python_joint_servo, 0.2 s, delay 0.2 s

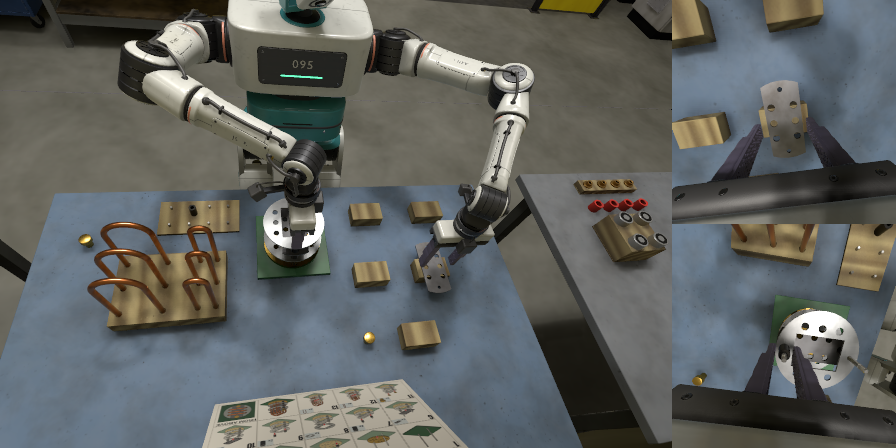R joints 112 10 -110 79 114 -80 -29, 488 -20 153, 0 0 -100, -100 -4 0, 28. L joints 110 49 -124 82 106 -75 29, 525 351 82, 0 0 -100, -3 100 0, 73. Torso joints 326. Base. Camera 898 -77 872, -52 18 -84, 11 98 15
right.servo_j([1.950, 0.172, -1.917, 1.384, 1.997, -1.391, -0.501])
right.gripper.move(0.028)
left.servo_j([1.924, 0.854, -2.157, 1.424, 1.853, -1.304, 0.498])
left.gripper.move(0.073)
torso.move(0.326)
base.move(0.000, 0.000, 0.000)

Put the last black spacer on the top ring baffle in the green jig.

right.servo_j([1.965, 0.233, -1.911, 1.433, 1.991, -1.403, -0.509])
left.servo_j([1.925, 0.853, -2.157, 1.425, 1.853, -1.305, 0.499])
